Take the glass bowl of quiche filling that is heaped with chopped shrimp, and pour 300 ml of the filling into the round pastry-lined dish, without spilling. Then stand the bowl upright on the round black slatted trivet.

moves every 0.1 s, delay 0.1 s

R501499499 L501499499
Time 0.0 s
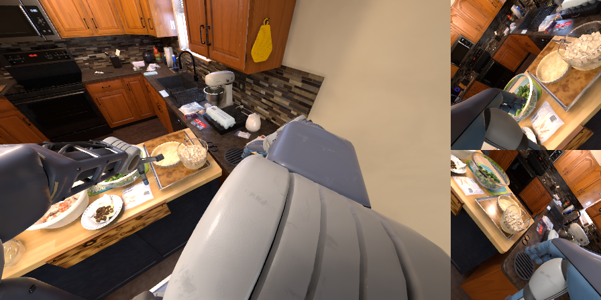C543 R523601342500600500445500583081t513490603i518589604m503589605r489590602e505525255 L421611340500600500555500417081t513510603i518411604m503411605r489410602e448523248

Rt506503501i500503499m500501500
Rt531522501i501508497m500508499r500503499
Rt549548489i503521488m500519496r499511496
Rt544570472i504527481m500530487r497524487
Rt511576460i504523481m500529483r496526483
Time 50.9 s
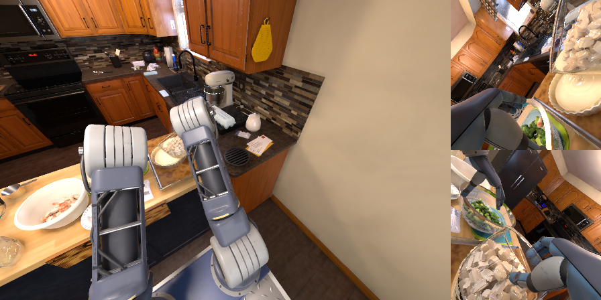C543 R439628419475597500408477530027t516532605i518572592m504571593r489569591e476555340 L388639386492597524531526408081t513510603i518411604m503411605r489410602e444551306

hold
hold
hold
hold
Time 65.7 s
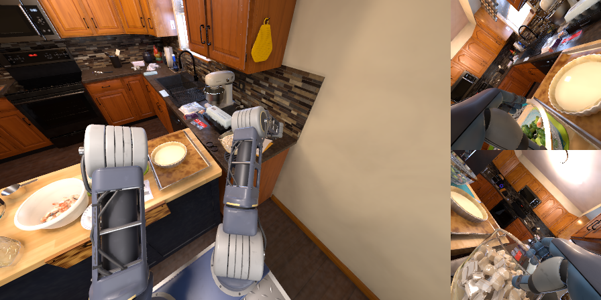C543 R525642432463589526432455557028t510531605i519571592m504571594r488570592e518568355 L388640386492597524531526408081t513510603i518411604m503411605r489410602e444551306

hold
hold
hold
hold
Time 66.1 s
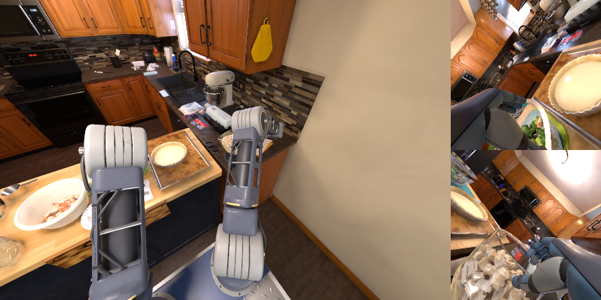C543 R525642432463589526432455557028t510531605i519571592m504571594r488570592e518568355 L388640386492597524531526408081t513510603i518411604m503411605r489410602e444551306

hold
hold
hold
hold
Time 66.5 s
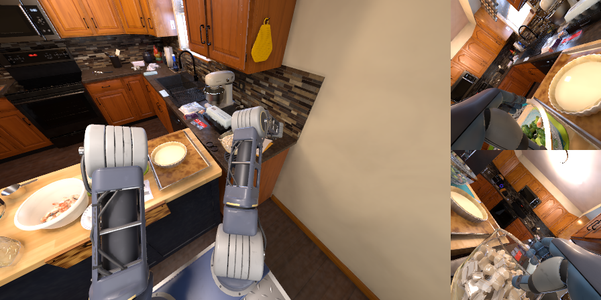C543 R525642432463589526432455557028t510531605i519571592m504571594r488570592e518568355 L388640386492597524531526408081t513510603i518411604m503411605r489410602e444551306

hold
hold
hold
hold
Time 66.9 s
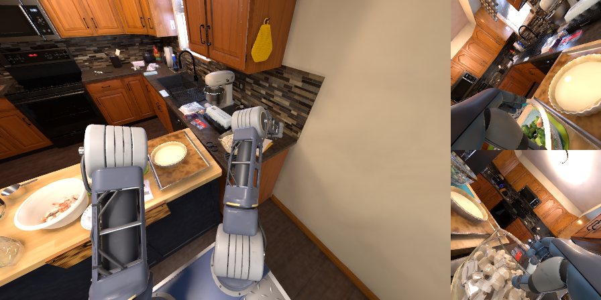C543 R525642432463589526432455557028t510531605i519571592m504571594r488570592e518568355 L388640386492597524531526408081t513510603i518411604m503411605r489410602e444551306

hold
hold
hold
hold
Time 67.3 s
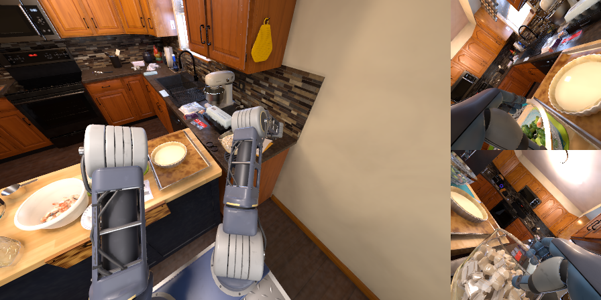C543 R525642432463589526432455557028t510531605i519571592m504571594r488570592e518568355 L388640386492597524531526408081t513510603i518411604m503411605r489410602e444551306

hold
hold
hold
hold
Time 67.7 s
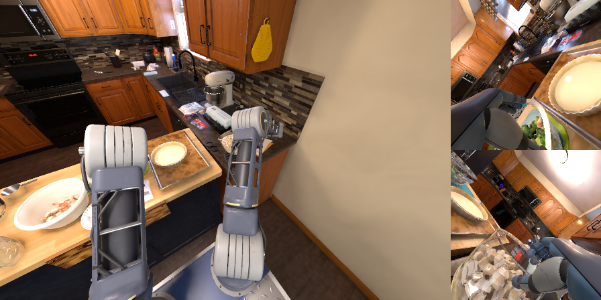C543 R525642432463589526432455557028t510531605i519571592m504571594r488570592e518568355 L388640386492597524531526408081t513510603i518411604m503411605r489410602e444551306

hold
hold
hold
hold
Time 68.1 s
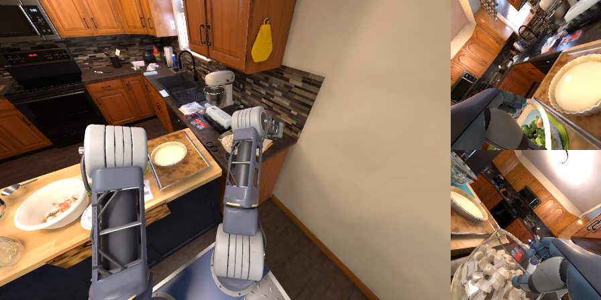C543 R525642432463589526432455557028t510531605i519571592m504571594r488570592e518568355 L388640386492597524531526408081t513510603i518411604m503411605r489410602e444551306

hold
hold
hold
hold
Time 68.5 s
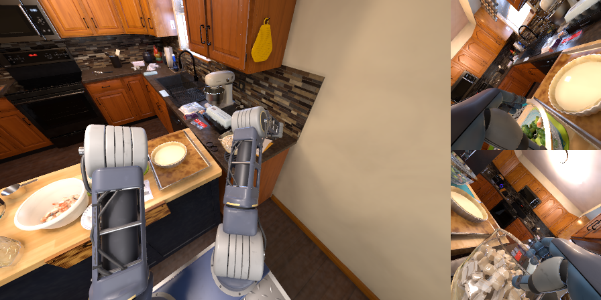C543 R525642432463589526432455557028t510531605i519571592m504571594r488570592e518568355 L388640386492597524531526408081t513510603i518411604m503411605r489410602e444551306

hold
hold
hold
hold
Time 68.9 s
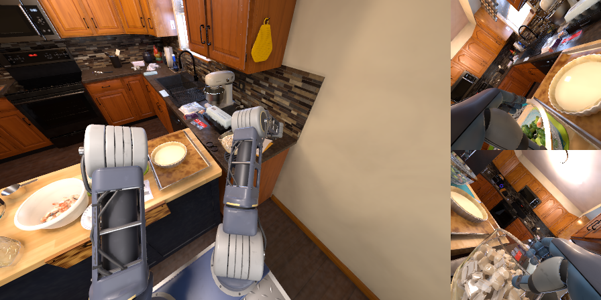C543 R525642432463589526432455557028t510531605i519571592m504571594r488570592e518568355 L388640386492597524531526408081t513510603i518411604m503411605r489410602e444551306

hold
hold
hold
hold
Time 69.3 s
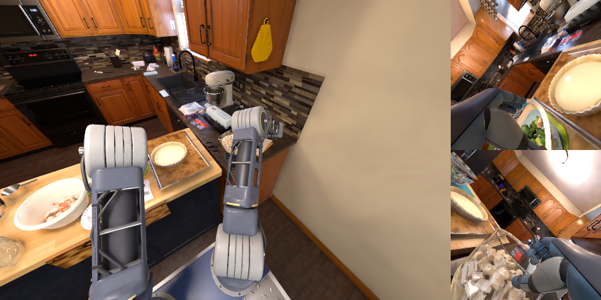C543 R525642432463589526432455557028t510531605i519571592m504571594r488570592e518568355 L388640386492597524531526408081t513510603i518411604m503411605r489410602e444551306

hold
R499494498
R497495497
R495497497
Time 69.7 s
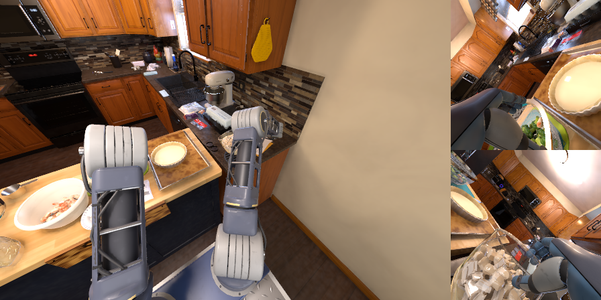C543 R524642432463589526432455557028t510531605i519571592m504571594r488570592e518568355 L388640386492597524531526408081t513510603i518411604m503411605r489410602e444551306

R494497497
R495498497504501503500
R498498497
R501497497505500504500
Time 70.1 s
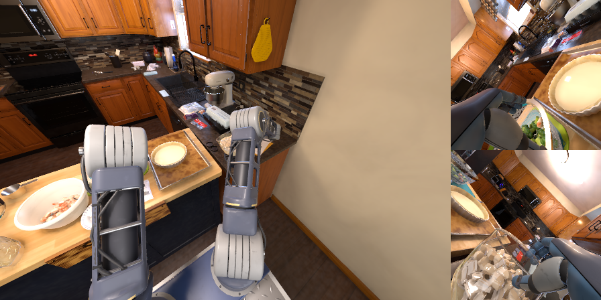C543 R522644431463589527432455557028t510531605i519571592m504571594r488570592e517568355 L388640386492597524531526408081t513510603i518411604m503411605r489410602e444551306

R504497495
R507497493506500506500
R508499492507501507500
R510501490508501508500
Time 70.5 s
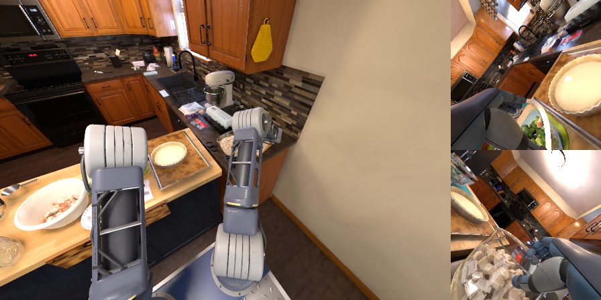C543 R523646430460587530433450556027t510531605i519571591m504571594r488570592e519569355 L388640386492597524531526408081t513510603i518411604m503411605r489410602e444551306

R511502489509500509500
R511503489510500510500
R511505489510500510500t506520492
R511505489510500510500t508520493
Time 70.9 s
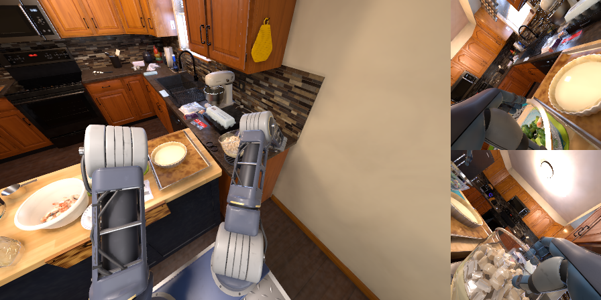C543 R527649426452579538439439550027t510531605i519571591m504571594r488570592e525572356 L388640386492597524531526408081t513510603i518411604m503411605r489410602e444551306

R510506489509500511500t509520493
R509508490509500511500
R509509490509500510500
R508508491509500510500t502520492i500495497r500499498
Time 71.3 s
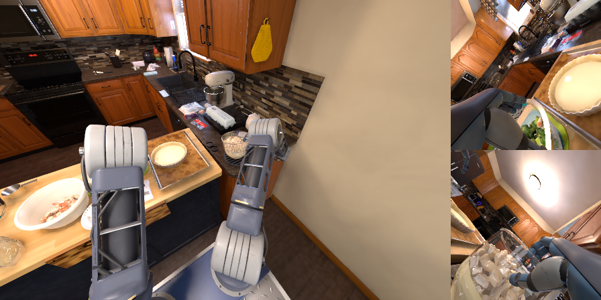C543 R532653423443568546447427543028t515531606i519572591m504571593r489567591e533578356 L388640386492597524531526408081t513510603i518411604m503411605r489410602e444551306

R507508492508500510500
R506507492508499509500
R506507492507500508500
R505505494507500508500
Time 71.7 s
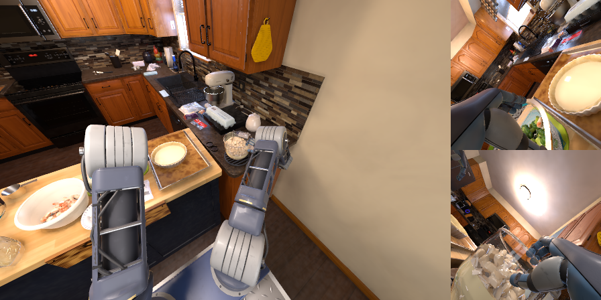C543 R534657420437557552455418535028t513531606i519572591m504571593r489569591e540586357 L388640386492597524531526408081t513510603i518411604m503411605r489410602e444551306

R504504495506500507500
R503504495505500506500e509510497
R503503496504500505500e510507496
R502502496503500504500e510506496
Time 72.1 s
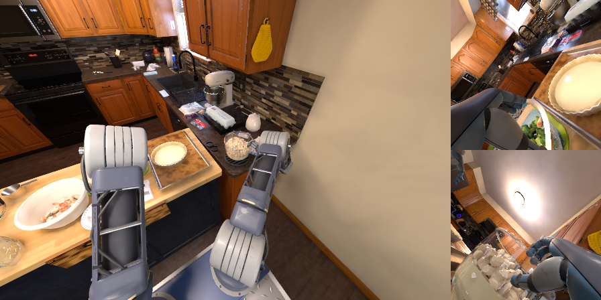C543 R536659418433550555460414531028t512532605i519573591m504571593r489571591e544592357 L388640386492597524531526408081t513510603i518411604m503411605r489410602e444551306

R502501497503500504500t505518493r500495498e509504495
Rt506518493
R500500498i500493497r500494498
hold
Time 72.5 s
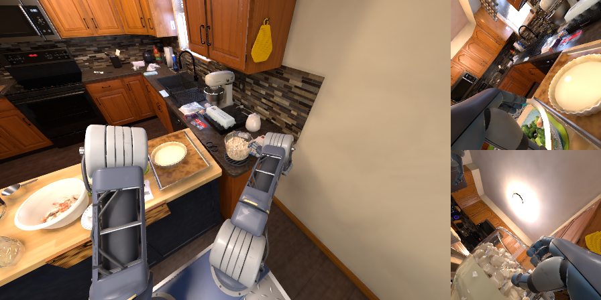C543 R536660418433548556461413529027t512533605i519573591m504572593r489572591e547593355 L388640386492597524531526408081t513510603i518411604m503411605r489410602e444551306

hold
hold
hold
hold
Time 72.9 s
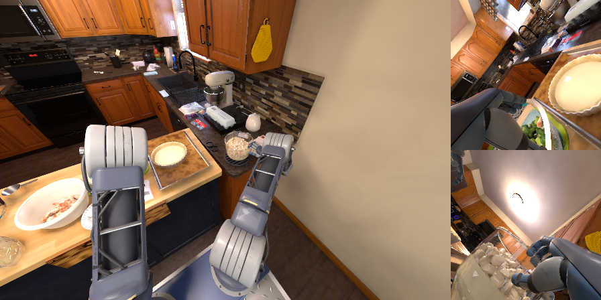C543 R537660418433548556461413529027t512533605i520573591m504572593r489572591e547594355 L388640386492597524531526408081t513510603i518411604m503411605r489410602e444551306

hold
hold
hold
Rt502504499i500499500m500499500r500499500
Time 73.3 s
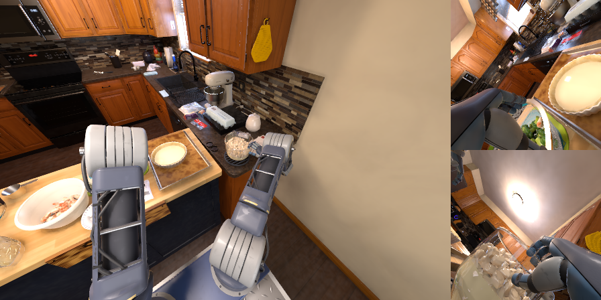C543 R536660418433548556461413529027t512533605i520573591m504572593r489572591e547594356 L388640386492597524531526408081t513510603i518411604m503411605r489410602e444551306

Rt500480501i500499500m500499500r500499500
Rt504475501m500499500r500499500
Rt507471500i500499499m500500499
R502501498497500499500t503473497m500501500r500499500
